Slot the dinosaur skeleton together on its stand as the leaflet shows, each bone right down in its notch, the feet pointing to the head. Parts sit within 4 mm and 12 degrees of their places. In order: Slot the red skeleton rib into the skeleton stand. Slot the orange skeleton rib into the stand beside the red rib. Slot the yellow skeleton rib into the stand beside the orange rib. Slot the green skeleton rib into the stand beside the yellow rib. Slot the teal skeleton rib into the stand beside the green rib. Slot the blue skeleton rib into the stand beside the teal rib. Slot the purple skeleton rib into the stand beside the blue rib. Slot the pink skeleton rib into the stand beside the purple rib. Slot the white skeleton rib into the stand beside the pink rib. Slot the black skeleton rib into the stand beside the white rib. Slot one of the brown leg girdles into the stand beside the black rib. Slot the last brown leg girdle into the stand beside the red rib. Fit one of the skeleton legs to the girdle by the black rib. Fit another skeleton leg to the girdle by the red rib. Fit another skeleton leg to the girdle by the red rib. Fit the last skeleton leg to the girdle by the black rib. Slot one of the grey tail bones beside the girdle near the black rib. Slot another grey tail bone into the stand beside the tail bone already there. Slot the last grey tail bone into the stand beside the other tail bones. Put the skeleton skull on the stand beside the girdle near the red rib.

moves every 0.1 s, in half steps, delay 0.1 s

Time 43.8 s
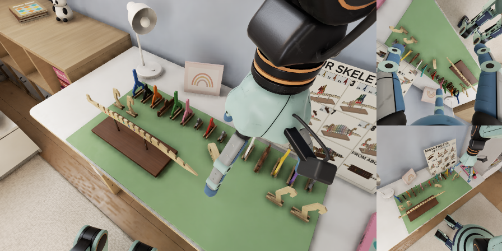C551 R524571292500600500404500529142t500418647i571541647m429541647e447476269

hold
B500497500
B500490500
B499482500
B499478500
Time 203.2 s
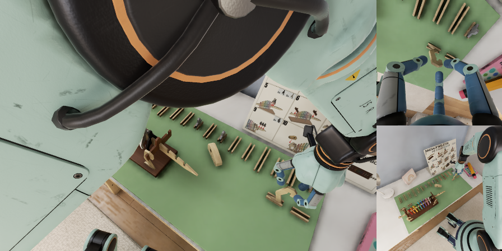C551 R567623299500600500582500442033t500465647i516510647m484509647e499509279

R500514500
hold
hold
Rt500505500i498498500m503499500
Ri496497499m504498499
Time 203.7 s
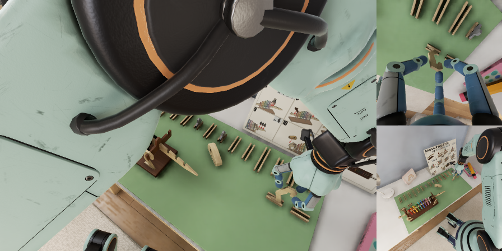C551 R567626299500600500582500443033t500465647i516510647m484509647e500510280

Ri496497499m504498499
Ri495497498m504497499
Ri495497498m504498499
Rm504498499
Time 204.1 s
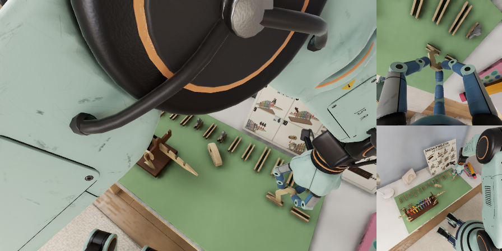C551 R567626299500600500582500443023t500469647i512507646m488507646e500510280

Ri496498498m504498498
Ri496498498m504497498
Rm504498498
Ri496499499
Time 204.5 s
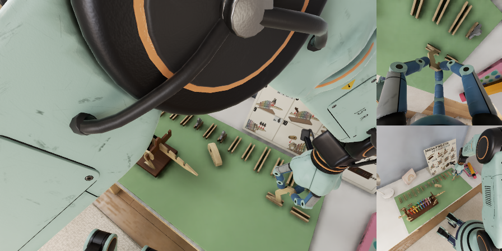C551 R567626299500600500582500443018t500469647i509504645m490505645e500510280

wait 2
R500490500
R498476499
R489460504
R472450514
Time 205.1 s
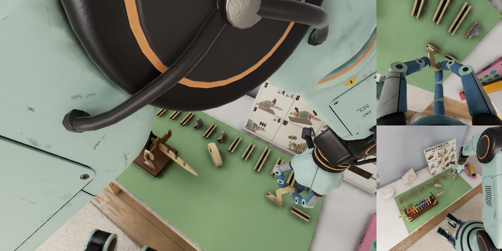C551 R567624299500600500582500443018t500469647i509504645m490504645e500509279

R446454529
R423462542
R416466549
R413466550
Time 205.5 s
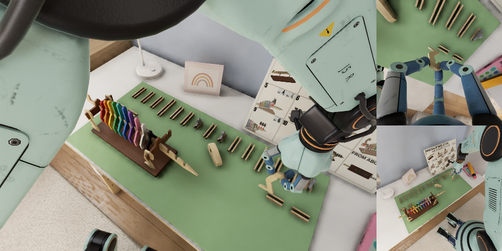C551 R558614303500600500582500443018t500469647i509504645m490504645e490500281

R410466550
R411466548
R409466552500502503500
R410468553
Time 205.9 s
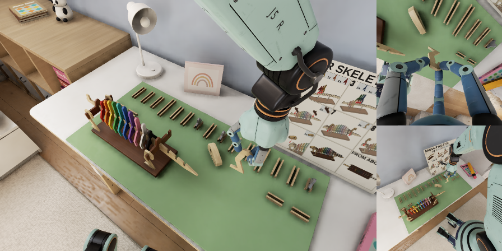C551 R539607314501600500582499443018t500469647i509504645m490504645e475490282

R410466553
R409464552
R409466552
R410468553
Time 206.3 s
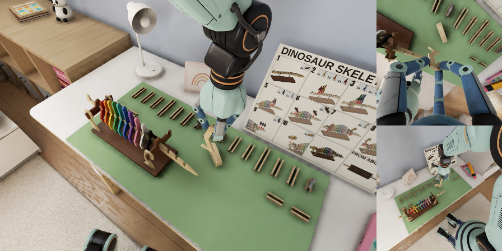C551 R516598327500600500582500442018t500469647i509504645m490504645e463484282

R410470553499500502500
R412474551
R417490550
R425514546
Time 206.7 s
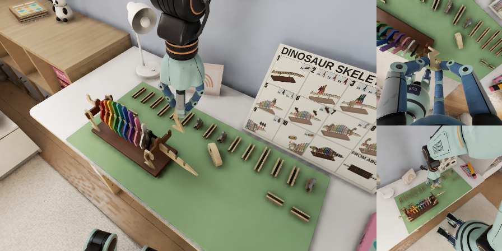C551 R496592339500600499581499442018t500469647i509504645m490504645e453481281

R452544531500502503500
R478568513
R494576505
R500574500
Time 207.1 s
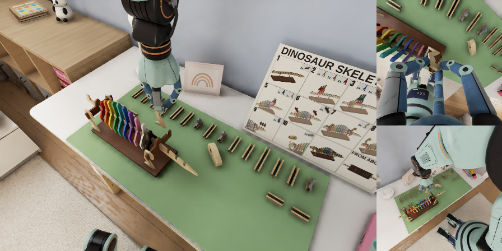C551 R485600346499600499581500441018t500469647i509504645m490504645e452483287

R509556484
R516536472
R515518474
R510506480
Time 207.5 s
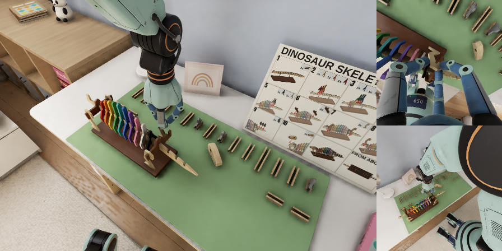C551 R486612344499600499581500441018t500469647i509504645m490504645e456487292

hold
R501500496
hold
hold
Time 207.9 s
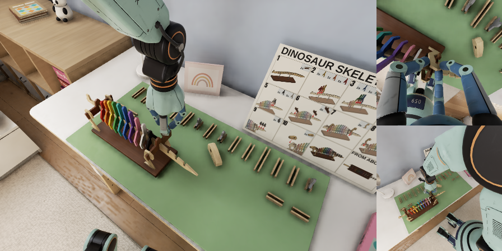C551 R488614340499600499581500441018t500469647i509504645m490504645e457487291

hold
R503502500508500503500
R507502498512500507500
R506502495511500506500
R504502498
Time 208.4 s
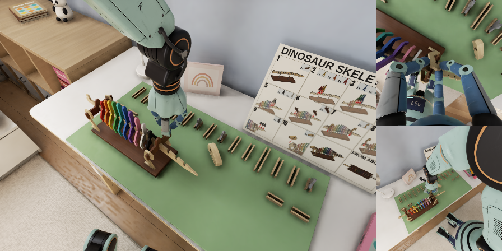C551 R489614340496600505581506441018t500469647i509504645m490504645e457487290

R502508501
R500516500502500501500
R498518499
R500518500
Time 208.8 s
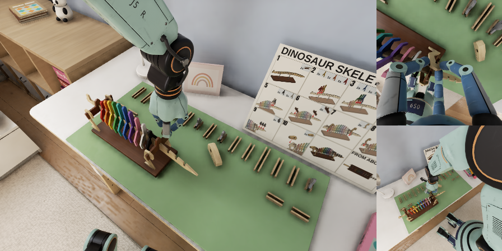C551 R489616340495600507581508442018t500469647i509504645m490504645e458487290

R500516500
R500512500
R500508500
hold
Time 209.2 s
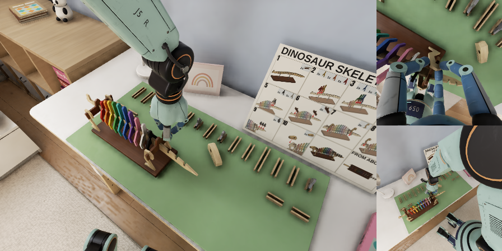C551 R489619340495600507581508442018t500469647i509504645m490504645e460489292

R500502500
hold
hold
hold
